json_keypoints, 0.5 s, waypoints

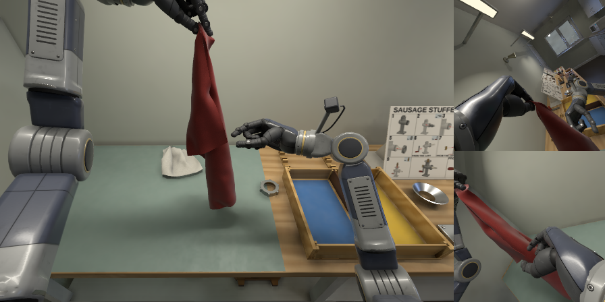R 508 -30 1186, -25 96 -14, 97 25 0, 14, tips 15 27 124, 15 68 125, 6 43 74, -10 40 66, -21 39 60. L 561 44 1405, 10 -61 -79, -14 77 -62, 0, tips 13 -42 125, 17 -52 126, 6 -45 63, -10 -43 56, -22 -41 51. Base. Head 0 38. Camera 121 0 1452, 79 0 -62, 0 -100 0
{"right": {"points": [537.4, -144.7, 1203.4, 491.6, -33.8, 1186.4, 524.2, -25.4, 1186.4], "thumb": [15.2, 27.0, 124.3], "index": [15.4, 68.0, 125.2], "middle": [6.3, 43.3, 74.5], "ring": [-9.8, 40.2, 66.5], "little": [-21.4, 39.3, 59.8]}, "left": {"points": [548.1, 116.9, 1499.0, 559.2, 51.4, 1398.6, 562.0, 35.9, 1411.0], "thumb": [13.2, -42.1, 125.5], "index": [17.0, -51.5, 125.7], "middle": [6.5, -44.7, 62.7], "ring": [-9.9, -43.2, 56.0], "little": [-21.8, -41.4, 51.0]}, "base": [0.0, 0.0, 0.000], "head": [0.000, 0.663]}

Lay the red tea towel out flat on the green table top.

{"right": {"points": [531.1, -114.8, 1201.2, 489.7, -2.7, 1184.4, 514.1, 3.5, 1184.4], "thumb": [15.4, 34.0, 123.3], "index": [15.6, 60.7, 124.0], "middle": [6.3, 43.3, 72.5], "ring": [-9.9, 40.1, 65.4], "little": [-21.4, 39.4, 58.8]}, "left": {"points": [547.4, 115.9, 1499.1, 558.4, 50.4, 1398.7, 561.2, 35.0, 1411.1], "thumb": [19.4, -78.8, 107.8], "index": [24.0, -17.0, 106.1], "middle": [6.5, -44.8, 62.6], "ring": [-10.1, -43.5, 55.8], "little": [-21.3, -41.2, 51.6]}, "base": [0.1, -0.3, 0.000]}
